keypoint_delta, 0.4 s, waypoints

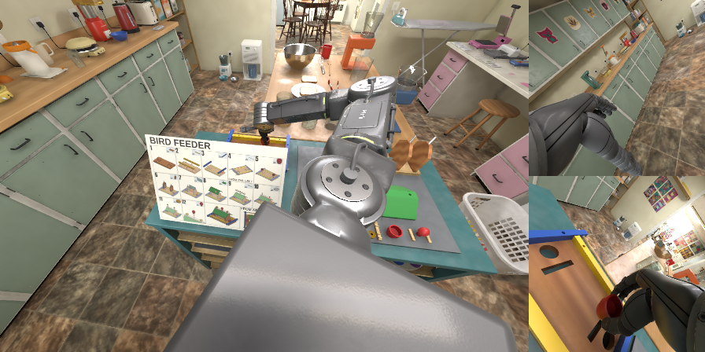R 3 502 593, 13 99 0, -7 1 100, 32, tips 12 15 105, 20 60 106, 5 60 105, -9 36 47, -18 35 43. L -501 362 16, -18 97 18, 68 26 -68, 81, tips 13 10 103, 18 -89 104, 3 -90 105, -11 -90 102, -24 -88 86. Base. Head -60 52. Camera 599, 0 79 61, 100 0 0

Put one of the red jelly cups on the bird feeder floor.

R363512523496500514497500484t502518496i499490498m500491497r500500500l501500500 L500500500500500499500500499 B500500500 E500500
